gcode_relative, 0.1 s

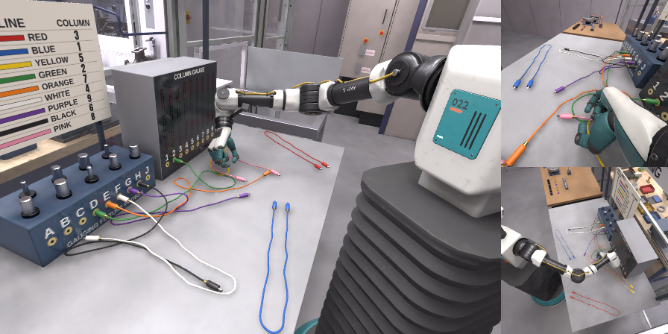R 338 -510 40, -30 40 -87, 80 60 1, 11, tips 18 29 107, 18 65 108, 7 43 74, -10 40 66, -21 39 60. Base. Camera 630 297 515, -36 -80 -48, -93 37 8

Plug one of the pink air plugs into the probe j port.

G91 G1 X-5.1 Y7.6 Z-4.1 A0.0 B0.0 C2.4 S10.8
